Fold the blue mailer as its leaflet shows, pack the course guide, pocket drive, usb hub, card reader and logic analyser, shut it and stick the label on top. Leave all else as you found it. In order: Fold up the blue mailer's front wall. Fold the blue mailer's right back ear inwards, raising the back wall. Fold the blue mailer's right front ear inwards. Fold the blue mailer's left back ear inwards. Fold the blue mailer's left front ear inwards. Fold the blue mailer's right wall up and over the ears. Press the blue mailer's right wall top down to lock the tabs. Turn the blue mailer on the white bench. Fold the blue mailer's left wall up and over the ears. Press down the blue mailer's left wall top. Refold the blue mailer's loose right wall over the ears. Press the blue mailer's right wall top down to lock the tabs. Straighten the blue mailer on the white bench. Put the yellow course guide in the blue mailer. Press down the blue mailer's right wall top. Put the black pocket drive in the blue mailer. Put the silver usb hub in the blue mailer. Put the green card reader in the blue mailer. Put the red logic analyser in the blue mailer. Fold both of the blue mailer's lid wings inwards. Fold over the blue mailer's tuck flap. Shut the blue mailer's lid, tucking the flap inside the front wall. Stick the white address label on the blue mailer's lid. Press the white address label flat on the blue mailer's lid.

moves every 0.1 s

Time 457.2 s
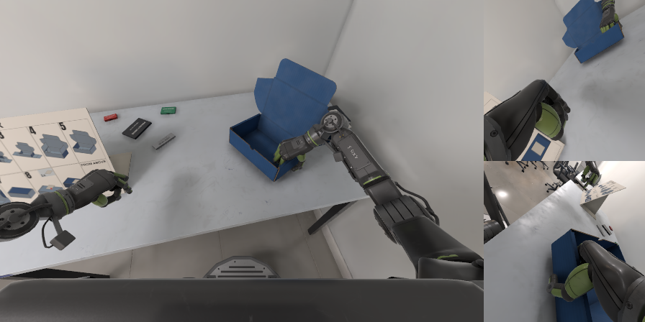C554 R538643347492600499402492485021t534521612i519566629m505549590r489545584l475541574e588602284 L414623312518594530451534420000t521456580i517452624m506456575r490460567l478461560e367551218 E500555

Rt501499503m500504505r500503505l500502504
Rt498499503i501504501m500504505r500503505l499503504
Rt497499503m501504505r500504505l499503504
Rt498498503i500504500m501504505r500504505l499503504
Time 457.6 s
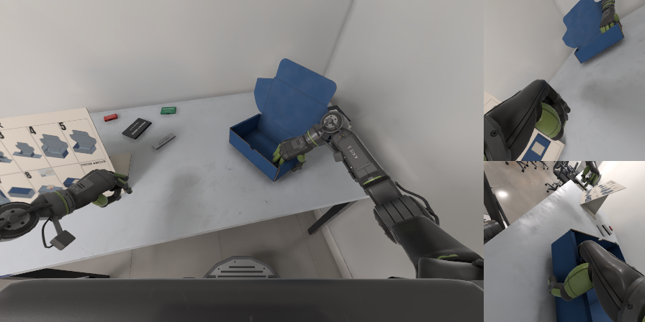C554 R538643347492600499402492485027t532520617i520570629m505554597r488549590l476544578e588602284 L414623312518594530451534420000t521456580i517452624m506456575r490460567l478461560e367551218 E500555

Rt499501503i500504500m500505505r500504505l499503504
Rt500503503i501504500m500505504r500505504l499503504
Rt500502503i501504500m500505504r500505504l498503504
Rt500500504i501504500m499504504r500505504l497503503
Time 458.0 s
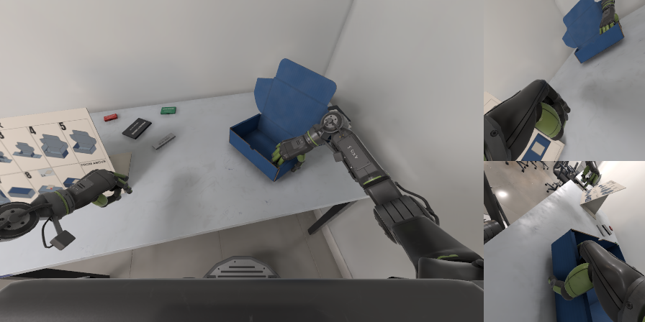C554 R538643347492600499402492485031t532521621i521575629m505560602r489555596l475548584e588602284 L414623312518594530451534420000t521456580i517452624m506456575r490460567l478461560e367551218 E500555

Rt500499503i500504500r500504504l496503503
Rt500497503i500504500m499502503r500503503l497502503
Ri500504500m500501503r500502503
Ri500504499m500501503r500502503l499500502
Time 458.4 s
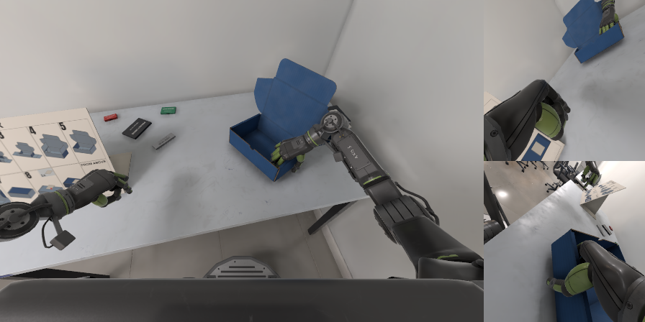C554 R538643347492600499402492485038t532518624i521580629m504563607r489559601l472551587e588602284 L414623312518594530451534420000t521456580i517452624m506456575r490460567l478461560e367551218 E500555

Ri500504499m500501503l499500502
R501499499500501500500i500504499m500502503r500501503
R501499498500505500500i500504499l499500502
R501499497500510500500i501504499m500502503r500501502
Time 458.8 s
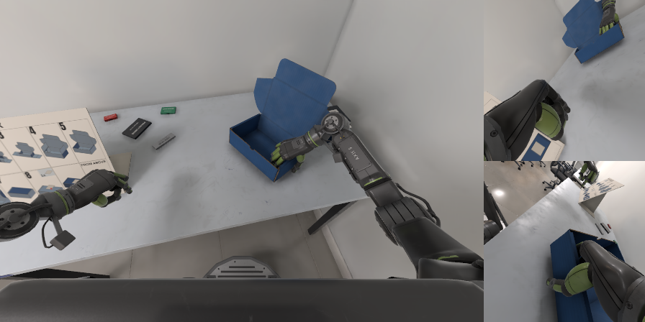C554 R538643346492600499401492490042t532518625i521584628m504564610r489561604l471552590e589603283 L414623312518594530451534420000t521456580i517452624m506456575r490460567l478461560e367551217 E500555

R502499497500512501500i500501499r499502502l499500502
R502498498501512501500i500499499m500501502r499502502l499500502
R501498498501512500500i500497500m500501502r500501502
R501499497500512500500i500496500m500501502r500501502l499500502
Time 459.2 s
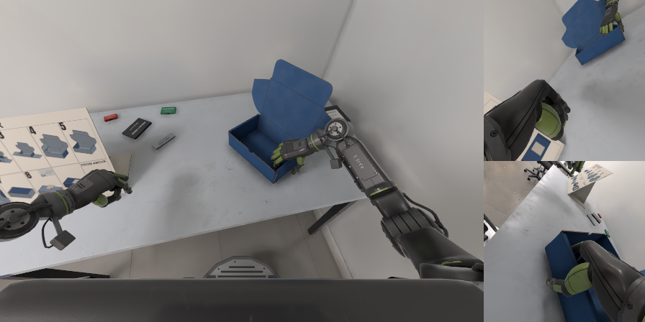C554 R538643346491600501401491508042t532518625i521583627m504566613r488563607l470552592e592605278 L414623312518594530451534420000t521456580i517452624m506456575r490460567l478461560e367551218 E500555

R501499498500512500500m500501502r500501502
R501499498500512500500i500498499m500502502r500501502l499501502
R502498498500512500500m500502502r500501502l498501502e501506487
R502498498500512500500i500498499m500502502r500501502
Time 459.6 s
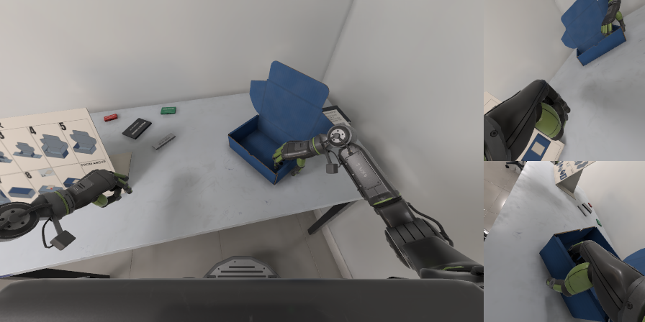C554 R539643346492600502404491526042t532518625i521580626m504568616r488564609l469554595e593607273 L414623312518594530451534420000t521456580i517452624m506456575r490460567l478461560e367551218 E500555

R501499497500512500500i500497499m500501502r500502502l499501502
R501499497500511500500m500501502r500502502
R500499498501507501500i500499500m500501502r500502502l499500502
R500499499m500502502r500502502l499501502
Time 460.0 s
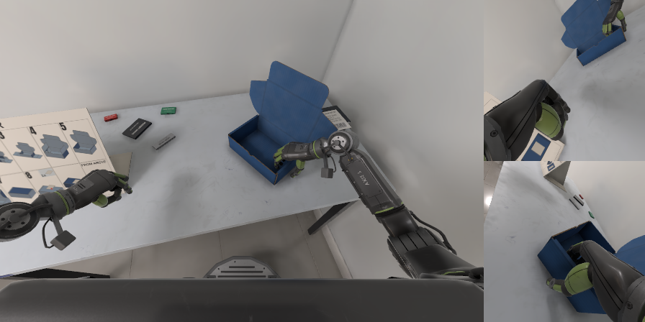C554 R539643345492600504408491538041t532518625i521578625m504570619r488567612l468555597e594609269 L414623312518594530451535420000t521456580i517452624m506456575r490460567l478461560e367551218 E500555

R501499500500500500500m500502502r500502502
Rm500502502r500502502l499501502
Rm500502502r500502502l499501502
Rm500502502r500502502l499501502
Rm500502502r500502502l498502502
Rm500502502r500502502
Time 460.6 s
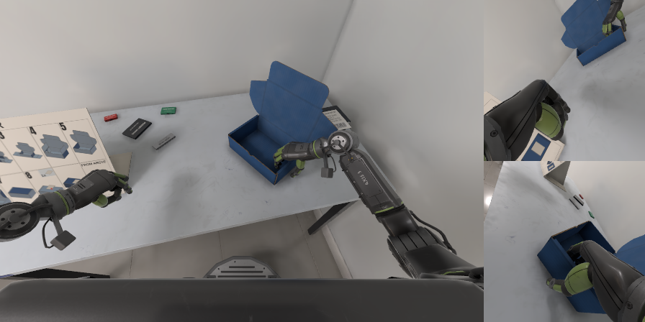C554 R539643345492600504408491538044t532518625i521578625m504574623r488571616l465557601e594609269 L414623312518594530451534420000t521456580i517452624m506456575r490460567l478461560e367551218 E500555

Rt488511500i500494500m500496501r499496501l501498501
Rt487510501i502496501m499496501r498496501l500500501
Rt488510501i502496501m499496501r498496501l499501501
Rt492511500i501496501m499496501r500496501l498502501
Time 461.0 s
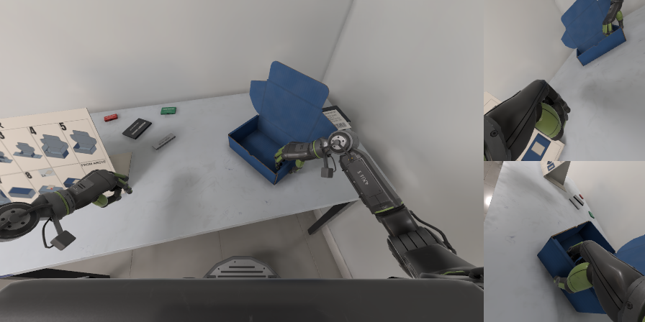C554 R539643345492600504408491538028t518528626i523573626m503570624r486567618l464558603e594609269 L414623312518594530451534420000t521456580i517452624m506456575r490460567l478461560e367551218 E500555

Rt496512499m500496501r500496501l499502501
Rt498512498i499496500m500496501r501496501l499501501
Rt500514496i499496500m500496501r501496501l499501501
Rt500508498i500496500m500496501r501496501l499501501
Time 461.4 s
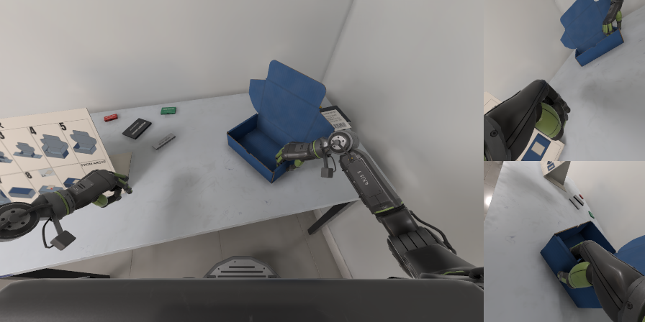C554 R539643345492600504408491538011t515542624i522569627m503565626r487561619l463559604e594609269 L414623312518594530451534420000t521456580i517452624m506456575r490460567l478461560e367551218 E500555

Rt500506498i500496500m500496501r500496501l499501501
Rt501504498m500496501r500496501l499501501
Rt500501499i500496500m500495500r500496500l499502501
Rt501499499m501494499r501496500
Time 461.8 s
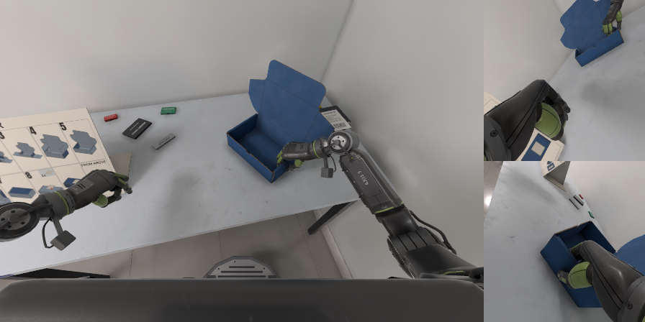C554 R539643345492600504408491538008t515541624i522568628m503560627r487556620l461561605e594609269 L414623312518594530451534420000t521456580i517452624m506456575r490460567l478461560e367551218 E500555

Rt500498500i500496500m501493498r501497501l499502501
Ri499496499m501493498
Rt500502500i499491498m501493498r500500501
Rt499504500i500491498m500493497l500501501
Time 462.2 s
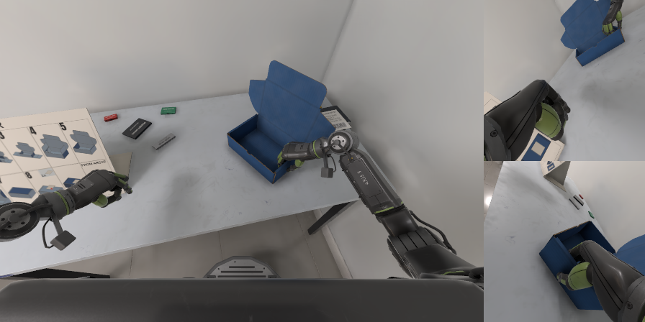C554 R539643345492600504408491538007t516537624i522563627m505555626r488554621l460563606e594609269 L414623312518594530451534420000t521456580i517452624m506456575r490460567l478461560e367551218 E500555

Rt499507499m500492496
Rt499510498l500502501
Rt498513497l499502501
Rt498514496m500495497l499502501
Rt497514495l499502501
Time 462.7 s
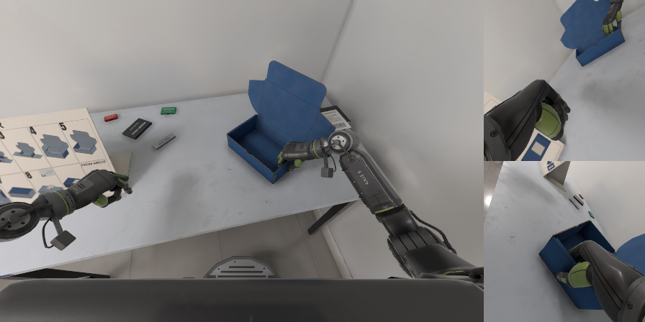C554 R539643345492600504408491538006t515538625i523563627m503555626r488555622l459566608e594609269 L414623312518594530451535420000t521456580i517452624m506456575r490460567l478461560e367551218 E500555

hold
hold
hold
hold
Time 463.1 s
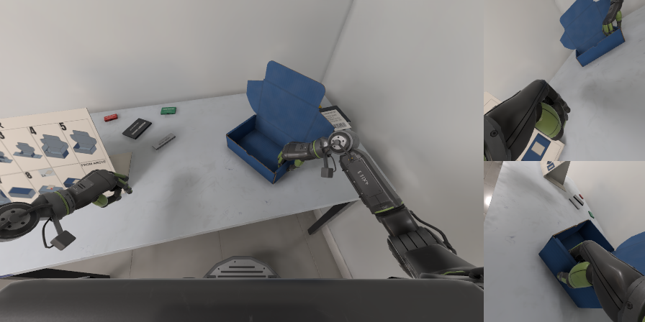C554 R539643345492600504408491538006t515539625i523563627m503556626r488555622l459567608e594609269 L414623312518594530451535420000t521456580i517452624m506456575r490460567l478461560e367551218 E500555

R501500499
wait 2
R502500501500497500500
R503500504500495500500
R503500506500494500500
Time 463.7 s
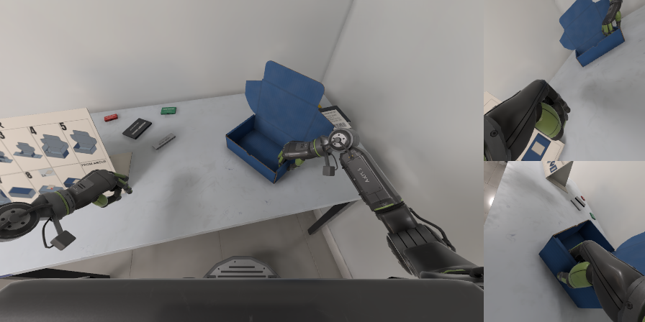C554 R540643346492600503406491534006t515539625i523564627m503556626r488555622l459567608e594608270 L414623312518594530451535420000t521456580i517452624m506456575r490460567l478461560e367551218 E500555

R503500505500494500500
R503500505500494500500
R504500505500494500500
R504500505500493500500
